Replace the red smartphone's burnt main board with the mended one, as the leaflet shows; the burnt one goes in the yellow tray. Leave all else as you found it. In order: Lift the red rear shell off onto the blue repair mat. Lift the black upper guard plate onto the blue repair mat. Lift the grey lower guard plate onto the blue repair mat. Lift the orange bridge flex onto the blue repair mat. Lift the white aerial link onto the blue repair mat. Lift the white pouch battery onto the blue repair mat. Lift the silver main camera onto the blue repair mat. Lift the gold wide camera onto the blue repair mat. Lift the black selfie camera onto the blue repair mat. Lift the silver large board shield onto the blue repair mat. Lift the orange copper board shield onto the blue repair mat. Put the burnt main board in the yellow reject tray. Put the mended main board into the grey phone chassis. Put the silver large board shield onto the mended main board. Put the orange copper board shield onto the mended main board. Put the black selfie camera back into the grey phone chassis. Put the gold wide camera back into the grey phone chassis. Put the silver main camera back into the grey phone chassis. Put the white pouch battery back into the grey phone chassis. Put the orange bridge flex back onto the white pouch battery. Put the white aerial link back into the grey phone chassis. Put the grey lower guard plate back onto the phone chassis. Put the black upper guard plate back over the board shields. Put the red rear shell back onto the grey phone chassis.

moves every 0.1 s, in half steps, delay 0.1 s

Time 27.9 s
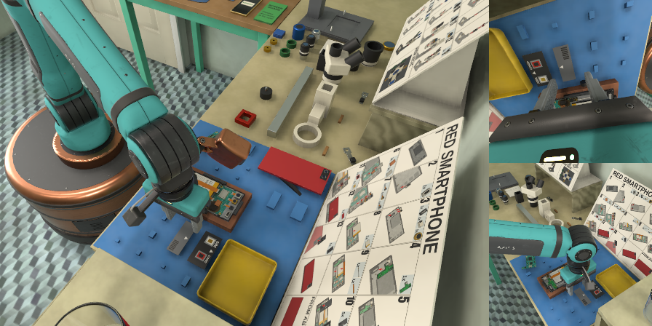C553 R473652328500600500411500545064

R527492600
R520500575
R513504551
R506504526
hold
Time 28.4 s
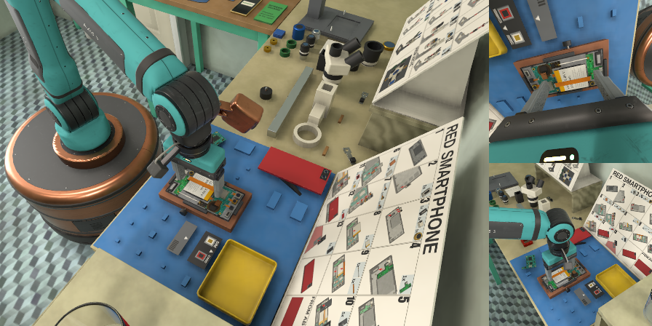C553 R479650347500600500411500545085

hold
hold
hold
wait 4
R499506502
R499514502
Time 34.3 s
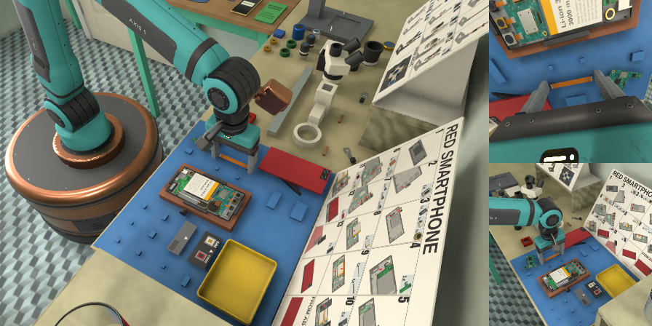C553 R496658369500600500411500546086

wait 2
R498488499
R494476494
R479466479497500501500
R464464462495500502477
R448468441491500504500
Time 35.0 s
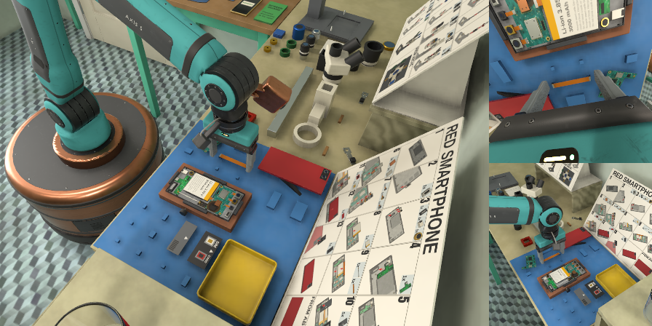C553 R494654366500600499411500545085

R435474424490500506500
R428482416490500506500
R427488413490500506500
R433494423490500506500
R442498435491500504500
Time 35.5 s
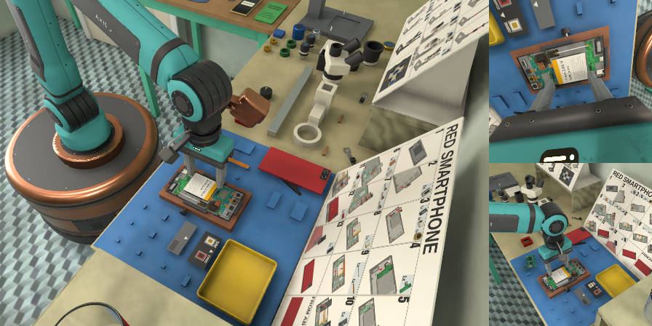C553 R480650349496600493411500545063

R459502454494500503500
R472504468495500502500
hold
R493500496
hold
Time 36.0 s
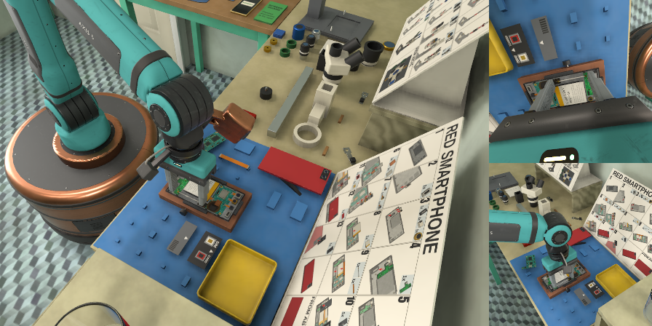C553 R473651341495599489411500545063

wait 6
R500504500
R500510500
R500514500
R499510502
R499506502
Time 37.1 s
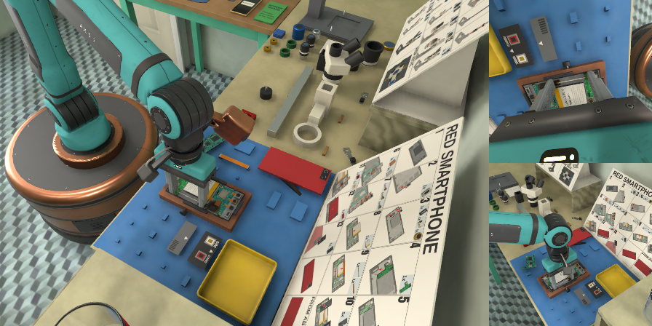C553 R473653341494599489411500545063

R499504502
hold
hold
hold
R499498502499500502496
hold
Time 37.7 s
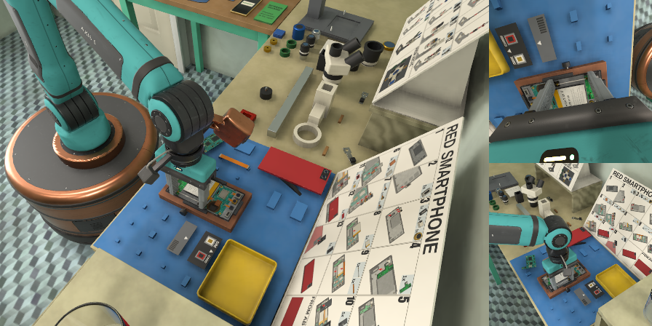C553 R473654341495599488411500545063

R499500502500500500496
hold
R499500502500500500496
hold
hold
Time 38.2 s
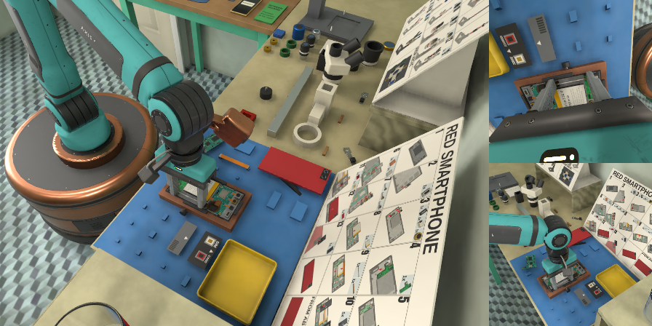C553 R473654341494599488411500545059

R500498500
R500496500
hold
hold
R499494502
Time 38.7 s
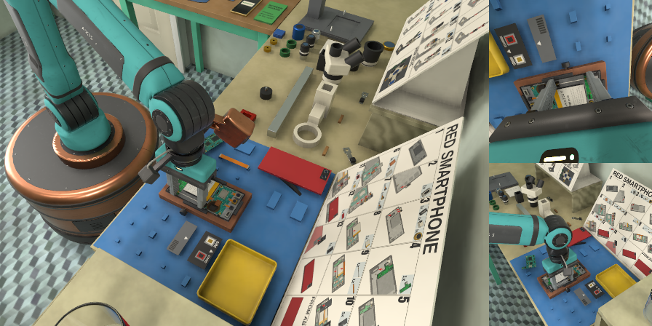C553 R473654341494599488411500546059

R499492502
R499490502
R499490502
R499486502
R499484502
